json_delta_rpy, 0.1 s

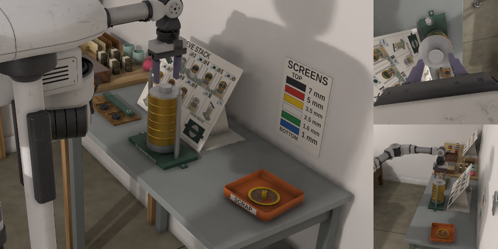R 744 333 258, 0 0 -100, -100 2 0, 61. Base. Camera -233 -1020 959, 55 70 -46, 80 -60 5

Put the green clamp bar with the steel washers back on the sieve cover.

{"arm": {"position": {"x": -0.7, "y": 2.7, "z": 9.4}}}
